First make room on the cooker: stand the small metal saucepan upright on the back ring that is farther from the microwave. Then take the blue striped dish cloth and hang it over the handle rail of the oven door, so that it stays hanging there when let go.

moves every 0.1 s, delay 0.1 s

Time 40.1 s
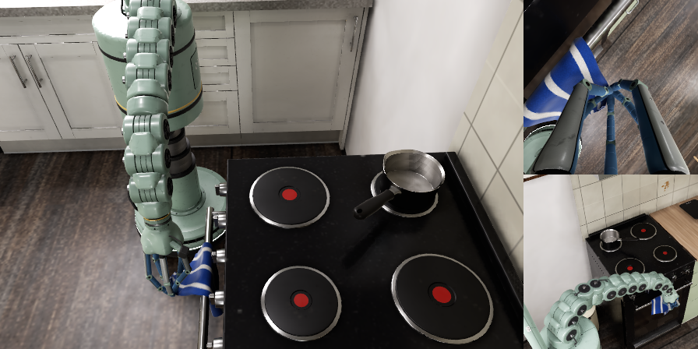C547 R443734373505595468401510513000t500499691i506498693m502503694r496506689l493498691e436629441

Rt500534478i450516463m469457461r526464471l545515468
Rt500507492i480507484m488483484r510487490l518506487
Rt500476500i515495497m510514496r491513501l485495499
Rt500473501i526492499m517524498r484521502l475492500
Rt500470504r482525504l472491502
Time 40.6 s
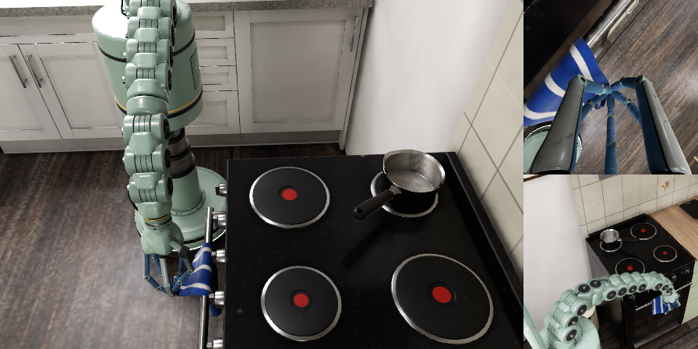C547 R443734373505595468401510513009t500488689i512496689m505507689r493510688l488496689e436629441

Rt500486501r490514502l484495502
Rr497503501l496499501
Rt500499500l502501500
R495497501r501498500l502501500
R487491503
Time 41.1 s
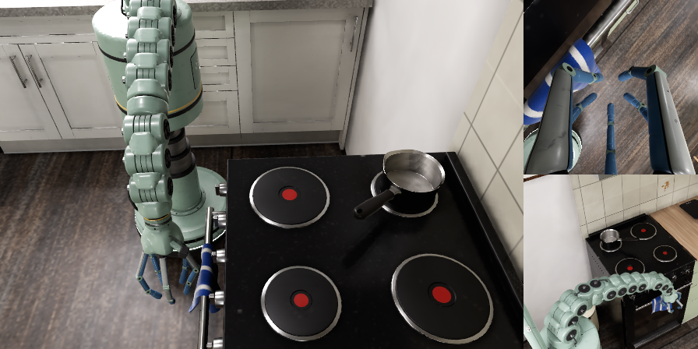C547 R443734373505595468401510513055t500466691i532490691m520527691r480528692l467489691e436629441

R477482505
R470474507
R470466509501500500500
R476461514503500501500
R481456514503500501500
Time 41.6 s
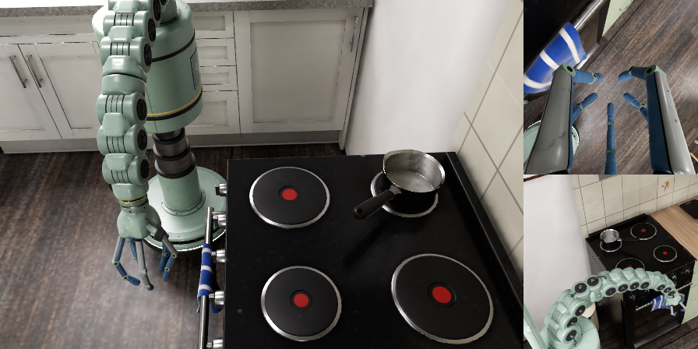C547 R430721377505594467401510513055t500466691i532490691m520527691r480528691l468490691e428614441

R484454513503500501500
R483455514504500500500
R484456514504500501500e483457508
R486462513
R488470509503500501500
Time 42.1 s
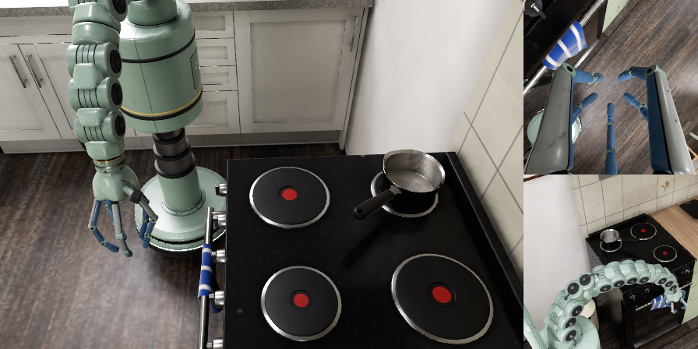C547 R422698384504595470401509513055t500466691i532490691m520527691r480528691l468490691e419590446

R493483506
R496492502
hold
hold
hold
